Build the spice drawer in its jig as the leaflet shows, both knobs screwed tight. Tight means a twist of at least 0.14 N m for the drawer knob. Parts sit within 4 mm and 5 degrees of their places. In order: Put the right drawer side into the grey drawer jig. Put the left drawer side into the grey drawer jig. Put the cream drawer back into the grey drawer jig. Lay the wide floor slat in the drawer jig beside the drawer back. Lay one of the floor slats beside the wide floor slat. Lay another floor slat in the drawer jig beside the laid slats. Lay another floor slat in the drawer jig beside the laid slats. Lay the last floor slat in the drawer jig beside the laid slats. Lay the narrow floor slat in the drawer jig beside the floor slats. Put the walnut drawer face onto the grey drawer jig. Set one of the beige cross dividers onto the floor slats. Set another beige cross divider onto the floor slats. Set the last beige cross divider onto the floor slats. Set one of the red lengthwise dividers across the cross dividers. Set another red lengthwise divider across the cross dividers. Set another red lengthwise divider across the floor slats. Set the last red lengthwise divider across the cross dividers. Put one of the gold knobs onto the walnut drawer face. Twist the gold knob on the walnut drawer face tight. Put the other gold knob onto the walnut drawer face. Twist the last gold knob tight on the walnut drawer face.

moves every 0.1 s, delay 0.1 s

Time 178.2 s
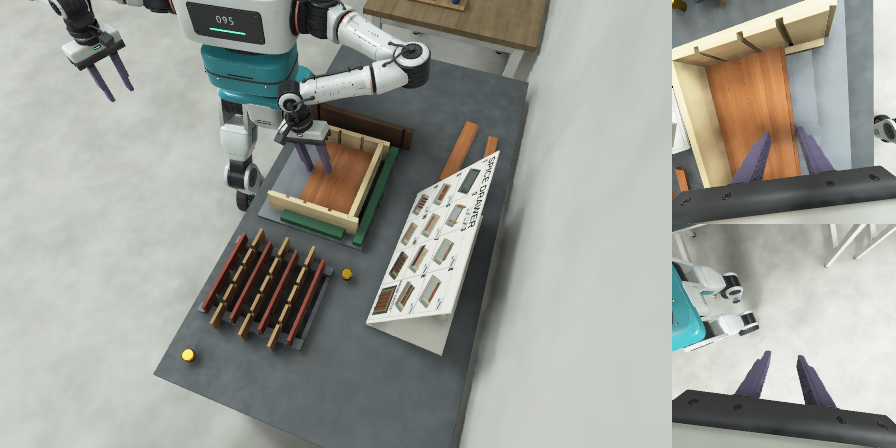C560 R355706472500600500431500427048e303656524 L492745439523597492409525534047e549666456

hold
hold
L500500500
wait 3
L501499500
hold
L502500500
L502500499
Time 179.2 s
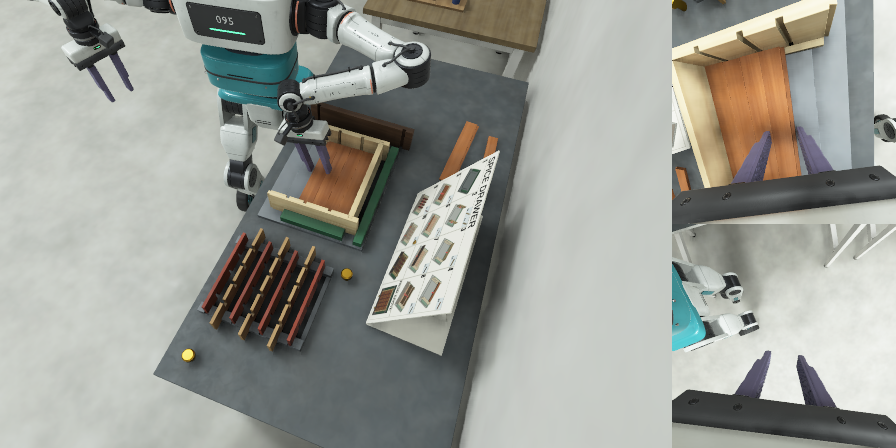C560 R355706472500600500431500427048e303656524 L492745439523597492409525534048e549666456

hold
L501500499
L502500499
hold
L502500499
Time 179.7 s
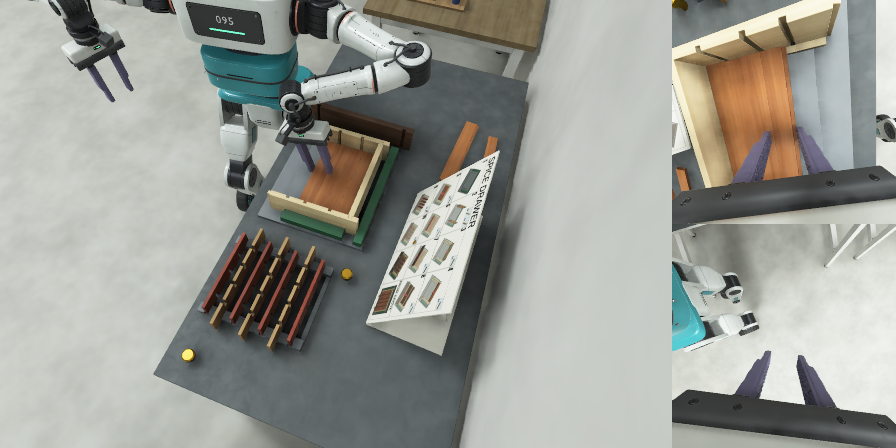C560 R355706472500600500431500427048e303656524 L493745439523597492409524534048e550666457

hold
L500500500500500500500
hold
hold
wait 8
L499494500500500499504
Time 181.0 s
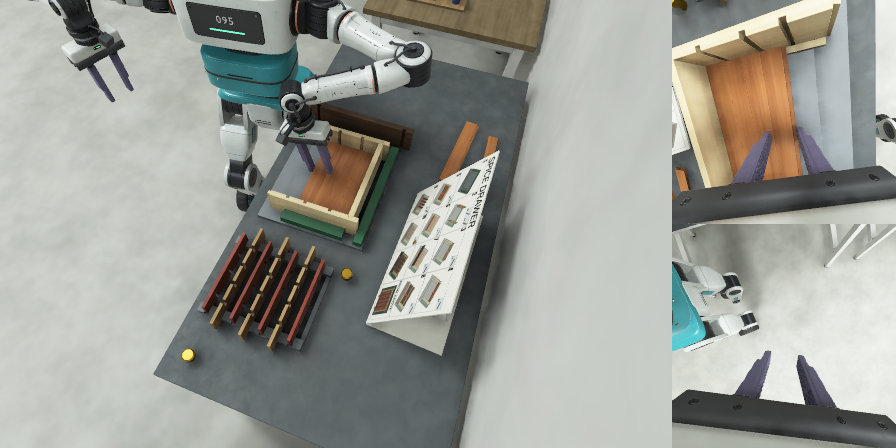C560 R355706472500600500431500427048e303656524 L492745439523597492409524534048e550667457

L498485501
L498472501
L501462501500500500508
L506456501500497500500
L512457502499493500500
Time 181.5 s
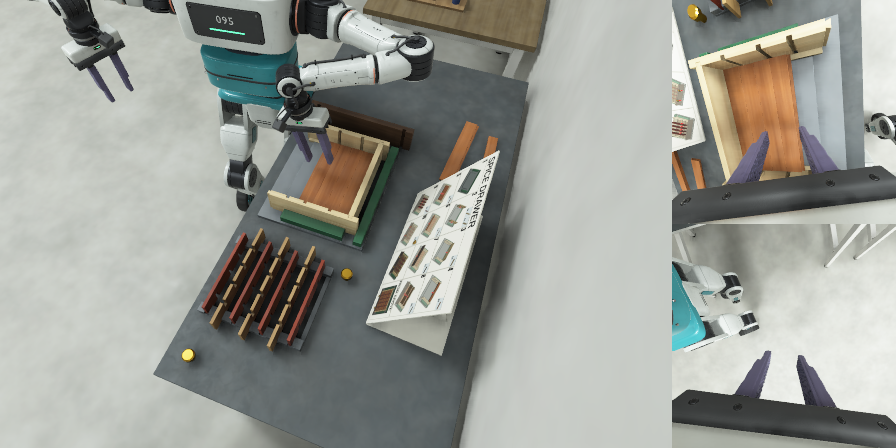C560 R355706472500600500431500427048e303656524 L492731439523597492409525534056e551663458

L520470504499488501500
L527485507499484501500
L529495507498482500500
L528500506498482500500
L527501506498482500500
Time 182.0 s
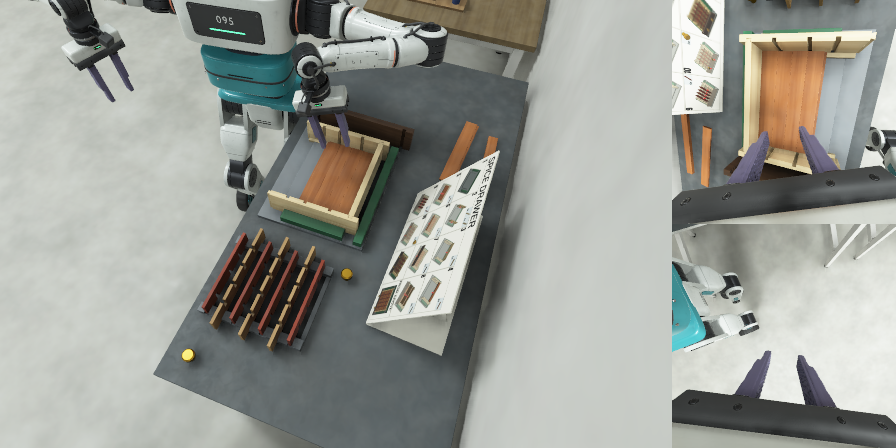C560 R355706472500600500431500427048e303656524 L505720442523597495403524508056e559662468

L527501506498482501500
L525500505498482501500
L523500504498482500500
L522500504498482500500
L522501505498482500500
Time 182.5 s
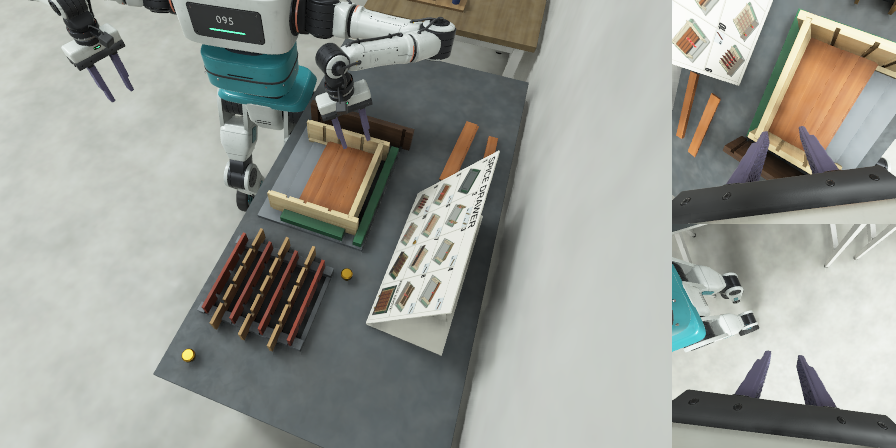C560 R355706472500600500431500427048e303656524 L518720444523597499406522474056e567667481

L521501506498483501500
L520500505498483501500
L520500505498482500500
L519500505498482500500
L518500504498482501500
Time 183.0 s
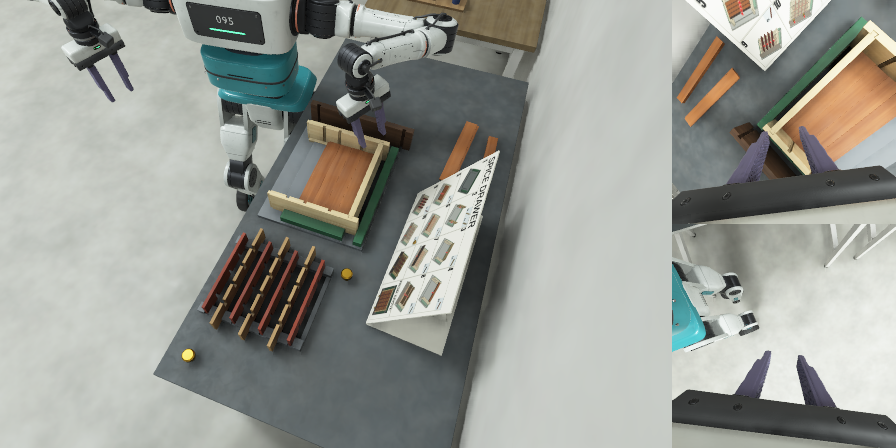C560 R355706472500600500431500427048e303656524 L530720447521598503422518441056e571672494

L518500503498482501500
L519500504498482500500
L519500504498482500500
L518501504498483501500
L517501505498483501500
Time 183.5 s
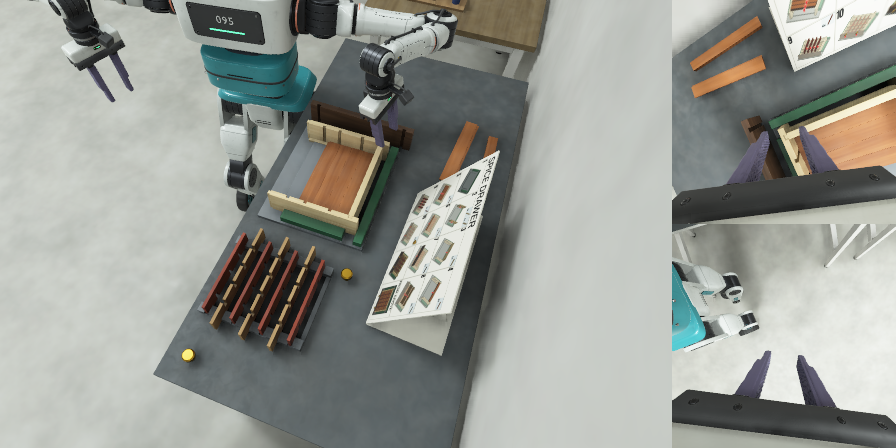C560 R355706472500600500431500427048e303656524 L540720448518598505443515419056e572675501

L517500505498482500500
L518500504498482500500e501500514
L518500503498482501500
L518500504497482501500e501496516
L518500503497483500500
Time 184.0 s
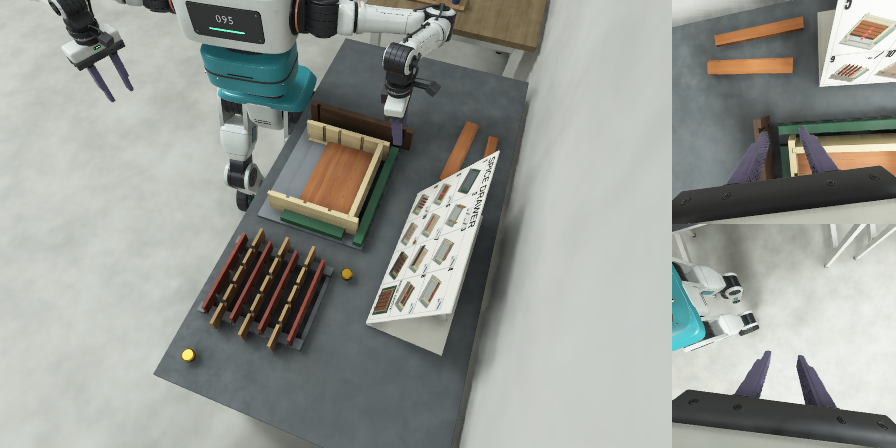C560 R355706472500600500431500427048e303656524 L551720451513599507477510403056e573676512

L518499503498483500500e501494514
L518499503498482501500
L517501504498482501500e500491514
L517501504498482501500
Re500500500 L518500504498482501500e499489514
